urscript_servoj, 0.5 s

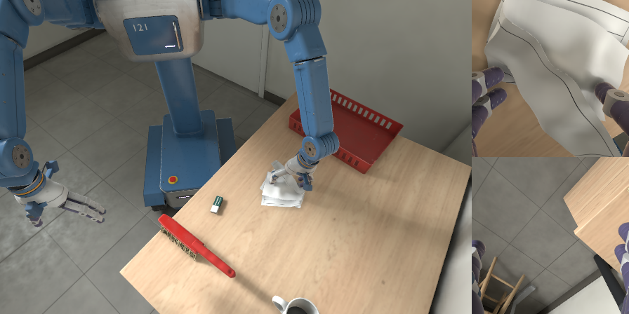R joints 123 0 64 0 -57 -90, 670 -225 198, 2 0 -100, 0 100 0, 126, tips 0 -75 146, 12 74 147, -12 74 147. L joints 110 26 72 -2 -49 66, 541 373 32, -16 -20 -97, -2 -98 20, 88, tips 0 53 145, 12 -52 146, -12 -52 147. Torso joints 590. Camera 997 153 799, -60 6 -80, 13 99 -2
servoj([2.1478, 0.0006, 1.1161, 0.0008, -0.9890, -1.5718]) # right
rq_move(0) # right
set_thumb([0.000, -0.075, 0.146]) # right
set_index([0.012, 0.074, 0.147]) # right
set_middle([-0.012, 0.074, 0.147]) # right
servoj([1.9253, 0.4472, 1.2564, -0.0333, -0.8485, 1.1544]) # left
rq_move(77) # left
set_thumb([0.000, 0.053, 0.145]) # left
set_index([0.012, -0.052, 0.146]) # left
set_middle([-0.012, -0.052, 0.147]) # left
set_torso([0.590])

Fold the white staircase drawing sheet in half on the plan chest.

servoj([2.1465, 0.0004, 1.1136, 0.0010, -0.9902, -1.5718]) # right
servoj([2.0061, 0.3874, 1.4951, 0.0634, -0.6823, 1.4734]) # left
rq_move(78) # left
set_index([0.012, -0.050, 0.147]) # left
